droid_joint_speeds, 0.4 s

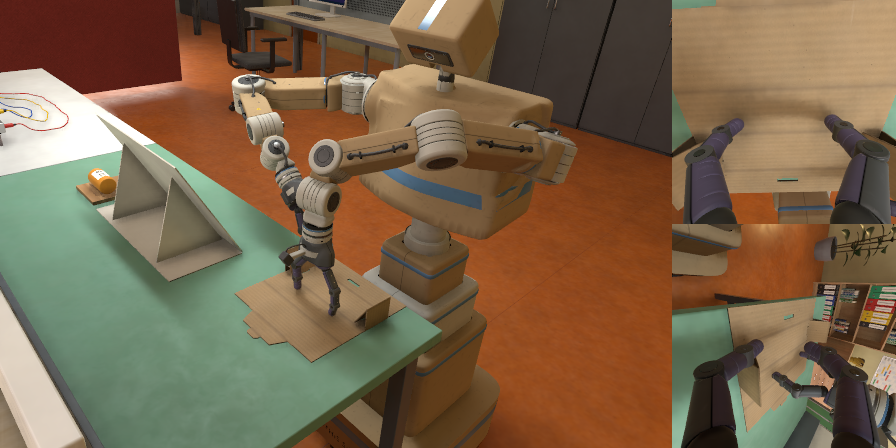R joints 90 48 -97 121 -33 8 74, 350 -60 75, 2 79 -62, 1 62 79, 47, tips 0 -32 146, 0 32 146. L joints 112 -13 -128 60 -60 35 -104, 464 50 22, 0 0 -100, -1 -100 0, 96, tips 0 56 146, 0 -56 147. Torso joints 380. Base. Camera 1053 690 695, -61 -62 -49, -73 68 6

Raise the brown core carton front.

[0.00, -0.01, 0.01, 0.00, 0.00, 0.00, 0.01, 0.62, 0.000, 0.000, 0.000, 0.000, 0.000, 0.000, 0.00, 0.02, 0.01, 0.03, 0.00, -0.02, 0.00, 0.24, 0.000, 0.000, 0.000, 0.000, 0.000, 0.000, 0.000, 0.000, 0.000, 0.000]
